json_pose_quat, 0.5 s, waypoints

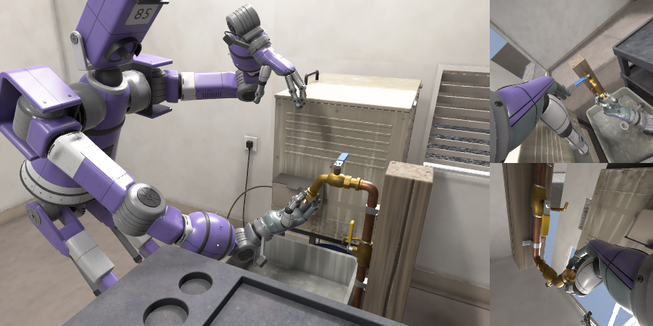R 634 50 888, 43 -1 90, 49 84 -23, 22, tips 14 30 124, 24 68 125, 6 65 124, -10 40 60. L 508 132 1096, 1 4 -100, -100 0 -1, 96, tips 15 12 123, 21 -106 124, 4 -106 125, -13 -107 122. Camera 858 -732 1296, -42 82 -37, 89 46 1
{"right": {"position": [0.634, 0.050, 0.888], "rotation": [0.935, -0.058, 0.212, -0.278], "gripper": 0.022, "thumb": [0.014, 0.030, 0.124], "index": [0.024, 0.068, 0.125], "middle": [0.006, 0.065, 0.124], "ring": [-0.010, 0.040, 0.060]}, "left": {"position": [0.508, 0.132, 1.096], "rotation": [0.018, -0.707, 0.707, 0.012], "gripper": 0.096, "thumb": [0.015, 0.012, 0.123], "index": [0.021, -0.106, 0.124], "middle": [0.004, -0.106, 0.125], "ring": [-0.013, -0.107, 0.122]}}

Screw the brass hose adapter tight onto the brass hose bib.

{"right": {"position": [0.634, 0.051, 0.884], "rotation": [0.966, -0.026, 0.255, -0.040], "gripper": 0.025, "thumb": [0.014, 0.028, 0.124], "index": [0.024, 0.070, 0.125], "middle": [0.006, 0.068, 0.124], "ring": [-0.010, 0.041, 0.061]}, "left": {"position": [0.508, 0.132, 1.094], "rotation": [0.017, -0.707, 0.707, 0.013]}}
